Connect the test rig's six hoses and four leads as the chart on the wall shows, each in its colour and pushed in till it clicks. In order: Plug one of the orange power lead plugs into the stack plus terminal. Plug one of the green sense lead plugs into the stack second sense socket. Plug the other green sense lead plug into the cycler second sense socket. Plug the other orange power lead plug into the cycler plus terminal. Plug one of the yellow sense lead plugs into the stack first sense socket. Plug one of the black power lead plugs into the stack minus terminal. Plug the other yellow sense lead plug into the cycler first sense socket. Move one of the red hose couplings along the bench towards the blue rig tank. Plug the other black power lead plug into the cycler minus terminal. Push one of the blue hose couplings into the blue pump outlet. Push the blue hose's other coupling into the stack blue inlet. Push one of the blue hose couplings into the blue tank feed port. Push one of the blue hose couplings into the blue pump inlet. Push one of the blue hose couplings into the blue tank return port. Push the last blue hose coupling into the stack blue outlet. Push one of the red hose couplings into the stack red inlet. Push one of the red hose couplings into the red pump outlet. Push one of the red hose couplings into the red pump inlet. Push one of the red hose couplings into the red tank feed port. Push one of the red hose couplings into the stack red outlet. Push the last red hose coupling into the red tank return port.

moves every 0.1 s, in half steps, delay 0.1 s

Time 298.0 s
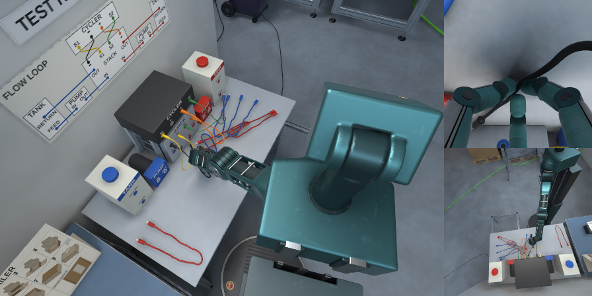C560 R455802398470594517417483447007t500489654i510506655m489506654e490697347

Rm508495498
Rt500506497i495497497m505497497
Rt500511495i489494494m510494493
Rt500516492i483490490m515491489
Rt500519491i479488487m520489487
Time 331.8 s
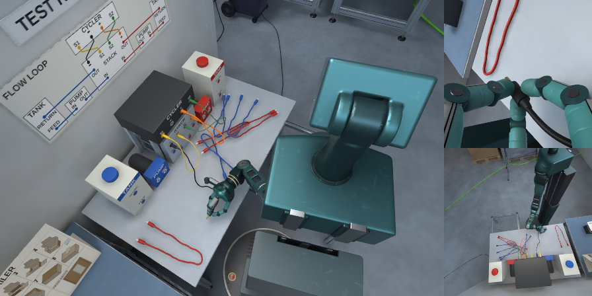C560 R469787334445559441540581543010t500486649i511506650m488507650e534731327

R509396529502522501500i474493484m527491483
R507392533500524500500i474493484m527491483
R505392538500526500500i474494484m527491483
R503394544500528500500t500508496i474494484m527491482
R498398551500532500500i474494484m527491482
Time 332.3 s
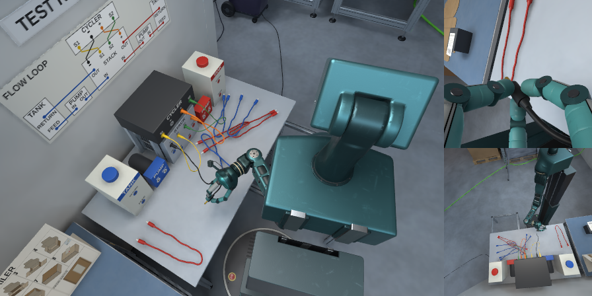C560 R471761343435560454549580536010t500486649i511506650m488507650e541734315

R493404559500534500500i474494484m527491482
R489410569502538501500i474494484m527491482
R485414574502542501500i474494484m527491482
R482420578502544501500i474494484m527491482
R475430585501546498500i474494484m527491482
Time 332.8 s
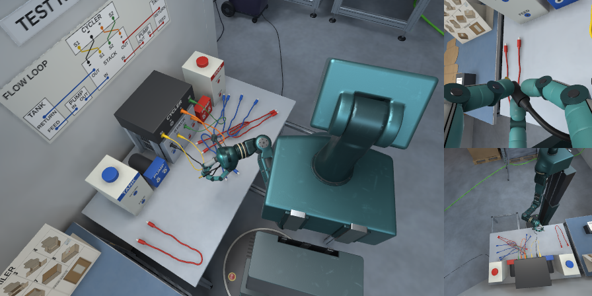C560 R469736359424561477558579519010t500486649i511506650m488507650e541734316

R471440590501548498500i474494484m527491482
R467452594503550499500i474494484m527491482
R462470597503552499500i474494484m527491482
R456486597503552499500i474494484m527491482
R453512591501546496500i474494484m527491482
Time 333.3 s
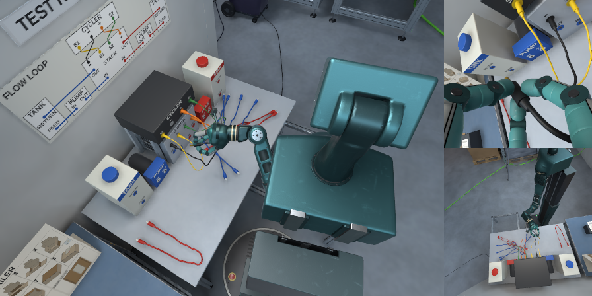C560 R461722384423563511562578493010t500486649i511506650m488507650e538732323

R454536583501540496500i474494484m527491482
R456554573501534498500i474494484m527491482
R457560563503528499500i474494484m527491482
R456560554503522499500i474494484m527491482
R455556545501516498500i473494484m527491482
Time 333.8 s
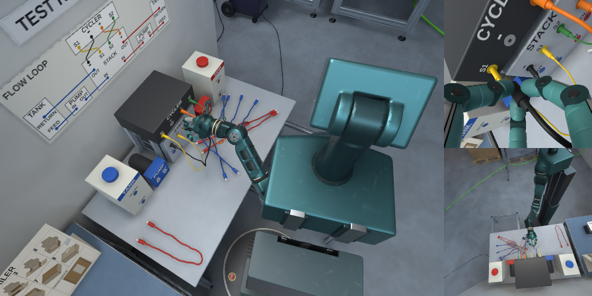C560 R449730406432564536558577473010t500486649i511506650m488507650e531731328

R459546536501510498500i473494484m527491482
R465538525i473494484m527491482
R478524513501502498500i473494484m527491482
R492510504i473495484m527491482
Ri473495484m527491482
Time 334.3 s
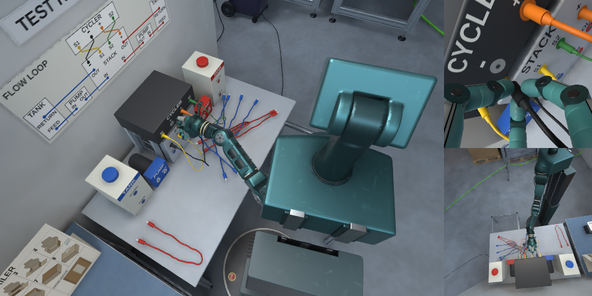C560 R439741415436564542556577469010t500486649i511506650m488507650e526729333

Ri473495484m527491482
Ri473495484m527491482
Rt500507496i473495484m527491482
Ri473495484m527492482
Ri473495484m527491482
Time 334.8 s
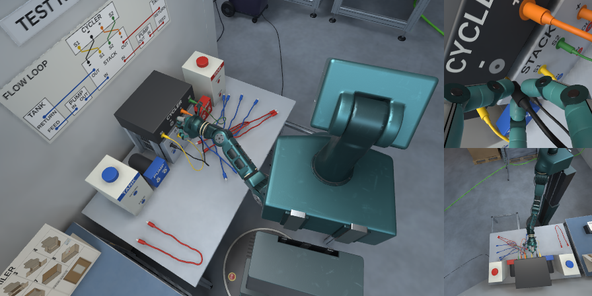C560 R440741415436564542556577469010t500486649i511506650m488507650e526729333

R500500500i473495484m528491482
Ri473495484m527492482
Ri473495483m527492482
Ri473495483m527492482
Ri473495483m527492482
R496500500505500504500i473495484m527492483
R490502503512502513500i473495484m527492483
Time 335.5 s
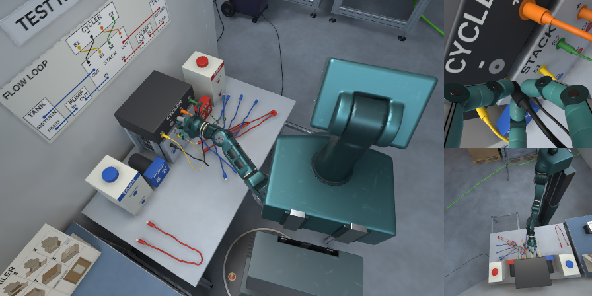C560 R439741415436564542556577469010t500486649i511506650m488507650e526729333

R490504505516506519500i473495484m527492483
R489504507515506518500i473495484m527492483
R490504509510506512500i473495484m527492482
R490502511i473495484m527492482
R488500508i473495484m527492482
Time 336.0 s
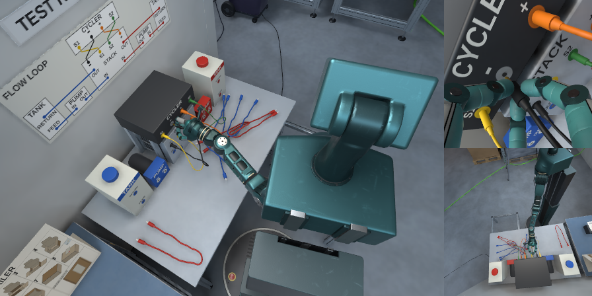C560 R436742417430550551544586475010t500486649i511506650m488507650e526729331

R486498508i473495484m527492482
R490500505i473495484m527492482
R495500502i473495484m527492483
Ri473495484m527493483
Ri473495484m527493483
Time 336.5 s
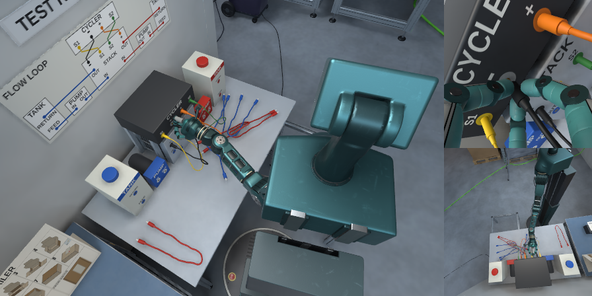C560 R434741418430550551544586476010t500486649i511506650m488507650e524728333

Ri473495484m527493483
R497500501501500503500t499511494i469492479m534488474
R496500499505498508500t499513493i467491476m536486471
R497500501510498512500i466490476m536486471
R499498502510498514500i467490476m534488474
R498496506508500512500i467491476m532489476
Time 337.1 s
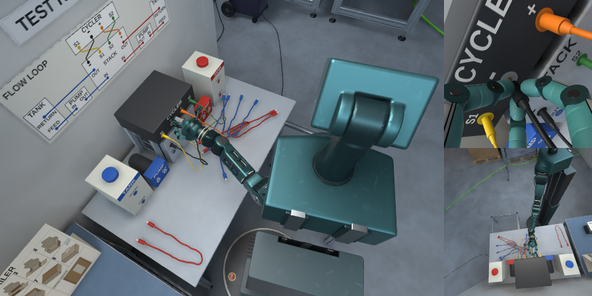C560 R434742418427545552540589479009t500486649i511506650m489506649e524728333

R493496508i467491476m533488475
R488496510503500503500i467491476m533489475
R482494513i467491477m532489477
R477494515i467491477m532489477
R478496513i467491477m532489477
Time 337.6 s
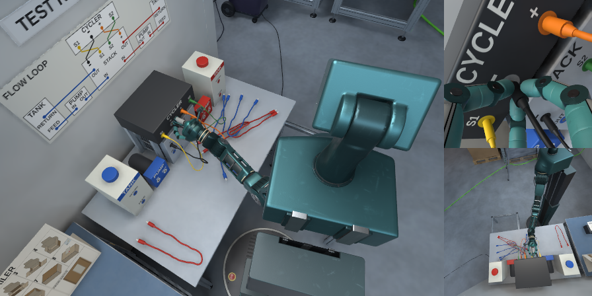C560 R433742419425539554535592482009t500486649i511506649m489506649e523728334

R477494515t500518489i472484478m528484479
hold
hold
hold
hold
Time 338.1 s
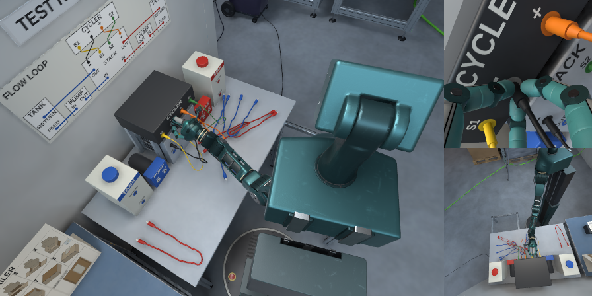C560 R432742419425539554535592482009t500487648i511506649m489506649e522727335

hold
R499496502
R506500496
R506500496
hold
